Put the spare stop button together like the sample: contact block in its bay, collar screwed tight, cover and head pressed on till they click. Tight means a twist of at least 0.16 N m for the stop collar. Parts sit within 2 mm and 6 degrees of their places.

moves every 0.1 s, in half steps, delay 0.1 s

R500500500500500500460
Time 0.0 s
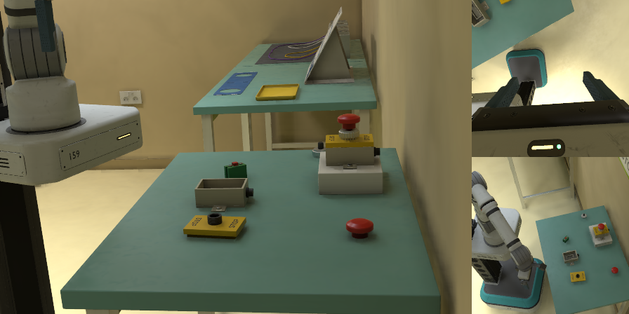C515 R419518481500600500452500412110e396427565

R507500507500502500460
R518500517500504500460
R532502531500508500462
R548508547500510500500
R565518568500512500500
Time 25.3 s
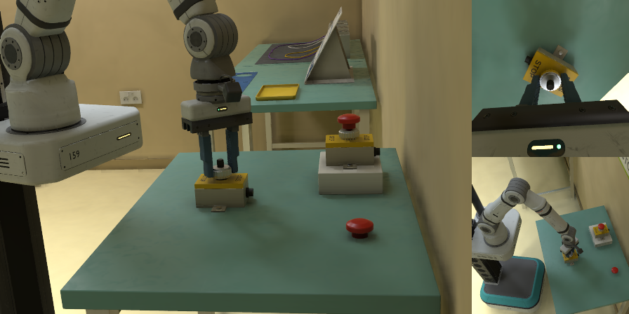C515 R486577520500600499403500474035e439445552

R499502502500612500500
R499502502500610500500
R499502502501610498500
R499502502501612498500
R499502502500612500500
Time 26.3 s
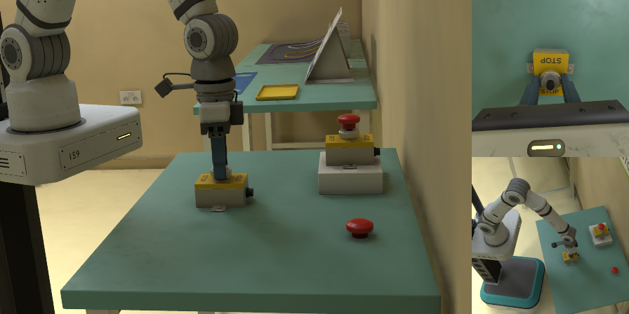C515 R486577519500600500519500598039e440445552

R500500500500508500500
R500498500500466500500
R500498500500428500500
R500498500500402500500
R500498500500392500500
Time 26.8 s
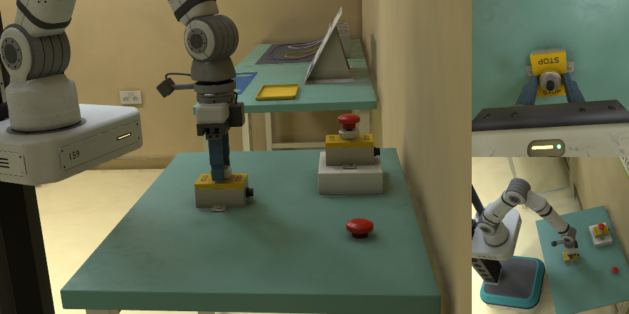C515 R486578519499600500496500600043e440445552

R500498500500390500500
R500498500500388500500
R500498500500388500500
R499500502500388500500
R499500502500388500500
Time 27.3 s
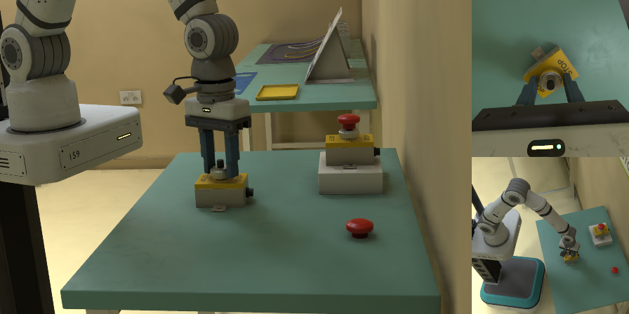C515 R486577520500600499412500548043e440445552

R498500499500388500500
R498498499500388500500
R500498500502390501500
R500498500502390501500
R500500500500388500500
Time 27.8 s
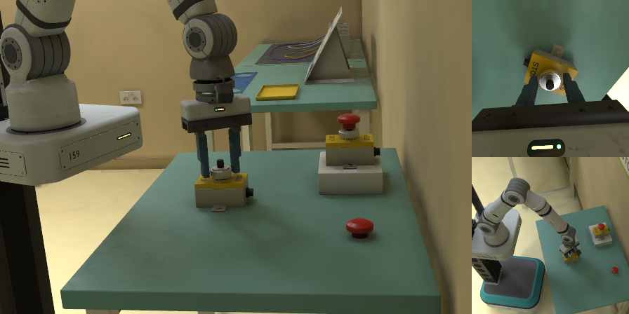C515 R486577520500600500414500449043e439445552

R500500500500388500500
R500500500500388500500
R500500500500388500500
R500500500500390500500
R500500500500390500500
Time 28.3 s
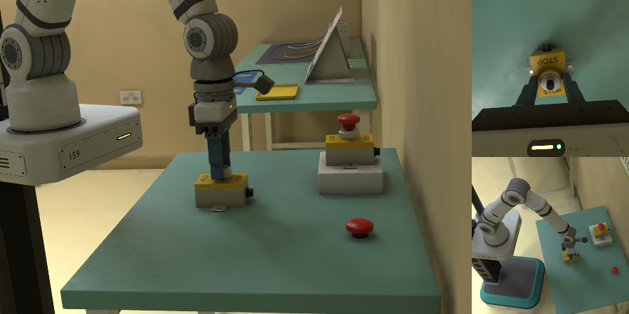C515 R485577519500600500502500400043e439445552

R500500500500388500500
R500500500500388500500
R500500500500388500500
R499500502500394500490
R499500502500418500500
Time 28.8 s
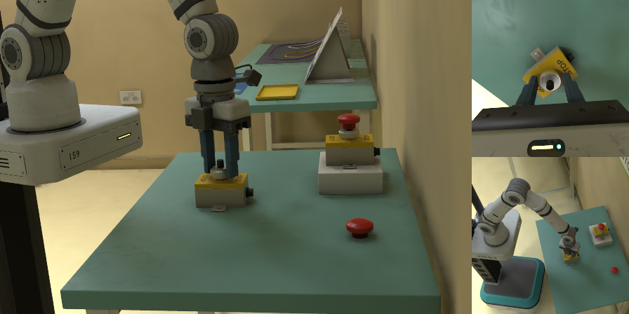C515 R485577519500600501587501450043e440445552

R500498500500446500500
R500498500500472500500
R500500500500492500496
hold
hold
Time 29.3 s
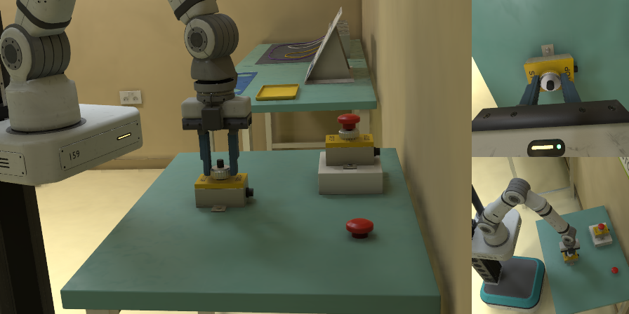C515 R486577519499600500599501483035e440445552

hold
hold
R500500500500526500492
R500502500500556500500
R500504500500584500500
R500504500500600500500
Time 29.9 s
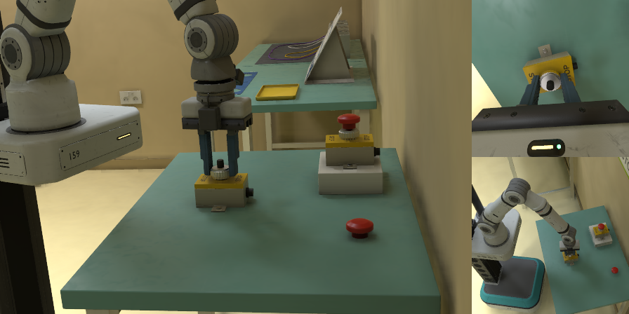C515 R485577519500600501590501457034e440445552

R500504500500608500500
R500502500500610500500
R500504500500612500500
R500504500500612500500
R500504500500610500500
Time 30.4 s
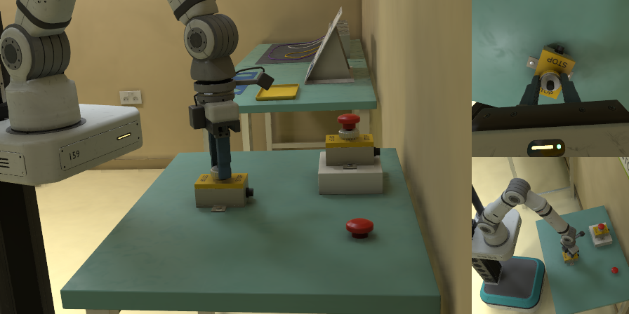C515 R485577519500600500511500401034e440445552

R500504500500610500500
R500504500500610500500
R499502502500610500504
R497502501500610500500
R497504501500610500500
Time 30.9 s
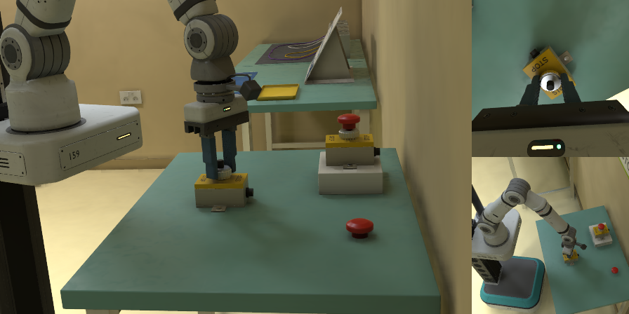C515 R486577519500600500421500439034e440445552

R497504501500610500500
R499504502500610500500
R499502502500610500500
R499502502500610500500
R499502502500610500500
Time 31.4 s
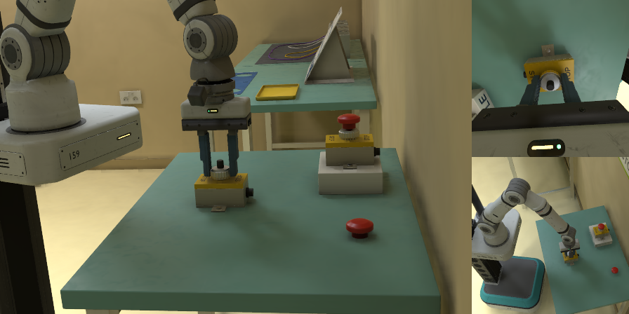C515 R486578519500600499407501536034e440445552

R499502502500610500500
R500502500501610498500
R500502500501610498500
R500502500500610500500
R500502500500604500514
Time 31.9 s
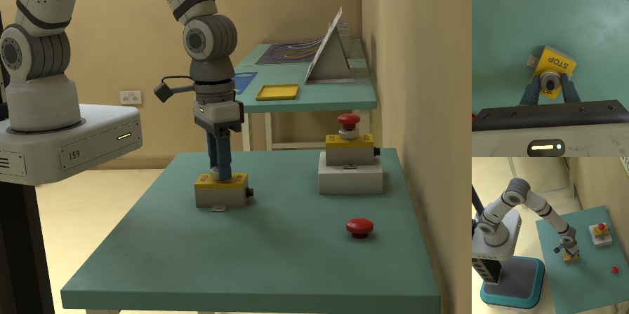C515 R486578519500600500483500599034e440445552

R500502500500582500509
R500502500500550500500
R500500500500508500500
R499500502500468500500
R500498500500428500500
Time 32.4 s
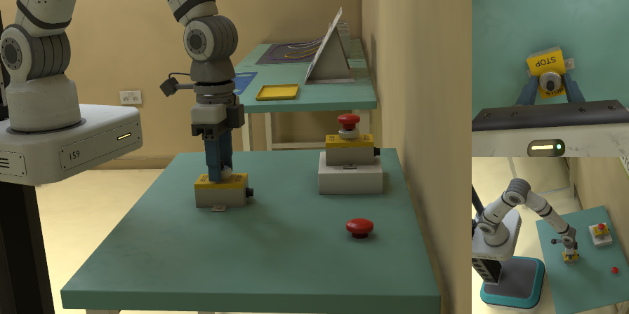C515 R486578519500600500527500596043e440445552

R500498500500402500500
R500498500500390500500
R500498500500388500500
R500498500500388500500
R500498500500390500500
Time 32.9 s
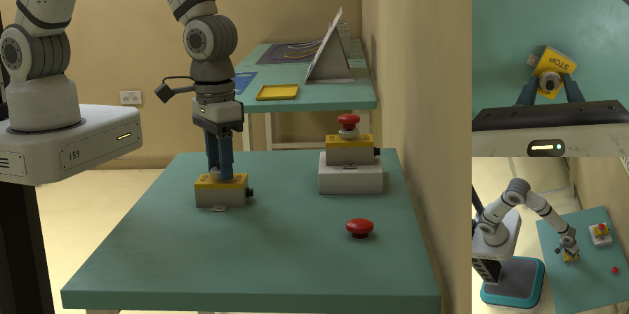C515 R486578519500600499439501579043e440445552

R500500500500390500500
R500500500500388500500
R500500500500388500500
R500500500500388500500
R500500500500388500500
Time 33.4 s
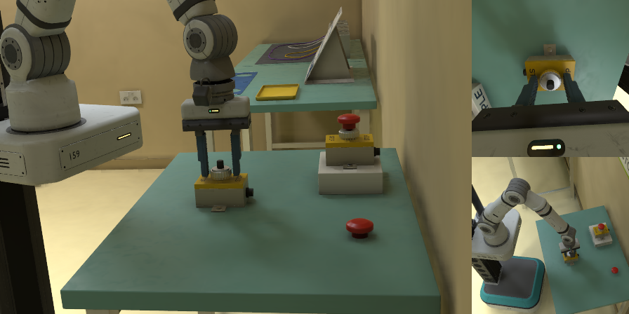C515 R486577520501600500401501487043e440445552

R500500500500388500500
R500500500500390500500
R500500500499390502500
R500500500499388502500
R499498502500388500500
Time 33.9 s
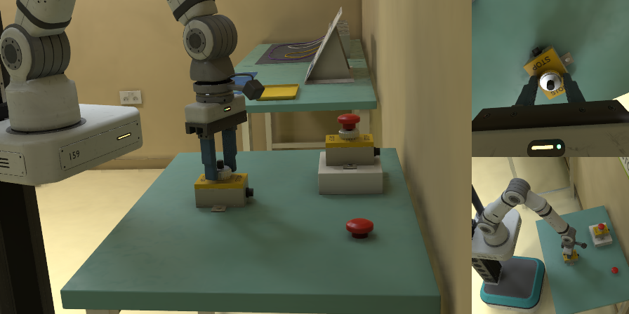C515 R485578519500600500461500408043e440445552

R497498501500388500500
R498500499500388500500
R500500500500390500500
R500500500500390500500
R500498500500388500500
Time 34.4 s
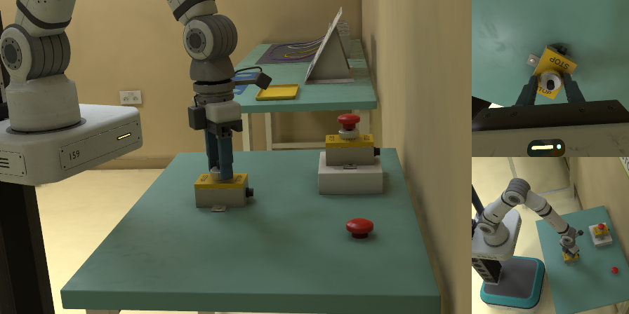C515 R485577519500600500559500419043e440445552

R500500500500392500489
R500500500500418500500
R500500500500446500500
R500498500500474500500
R500500500500492500500
